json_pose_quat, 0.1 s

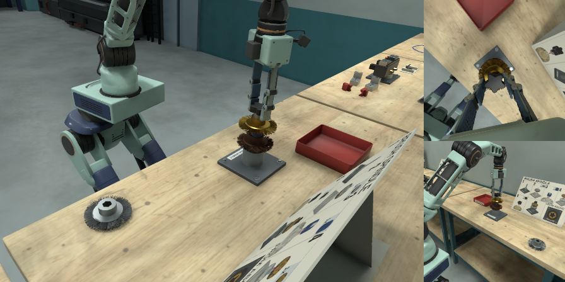R 607 -53 177, 0 0 -100, 84 -54 0, 47. Base. Camera 884 -724 497, -45 73 -51, 83 55 6
{"arm": {"position": [0.607, -0.053, 0.177], "rotation": [0.000, 0.879, 0.477, 0.000], "gripper": 0.047}, "base": [0.000, 0.000, 0.000]}

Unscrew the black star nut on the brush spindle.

{"arm": {"position": [0.607, -0.054, 0.177], "rotation": [0.000, 0.752, 0.659, 0.001], "gripper": 0.037}}
